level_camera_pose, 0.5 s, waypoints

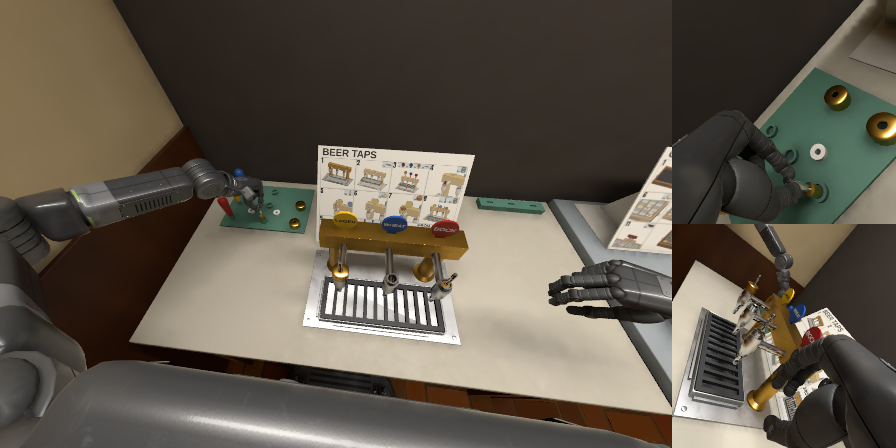R 413 407 129, -36 91 18, -82 -40 41, 26, tips 15 26 124, 24 67 126, 7 68 126, -10 40 66, -21 39 60. L -254 542 487, 0 100 1, -37 0 -93, 0, tips 15 -36 124, 16 -54 126, 6 -45 65, -10 -41 58, -22 -42 52. Base. Head 7 52. Camera 628, 0 80 60, 100 0 0
R603602282464591518418460541026t500500500i500500500m500500500r500500500l500500500 L437636372500600501463500407000t500500500i500500500m500500500r500500500l500500500 B500500500 E500500

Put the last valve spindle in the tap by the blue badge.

Rt500499500i500499500 L437631372500600500463500407000t501493497i501507497r500501501 E499500
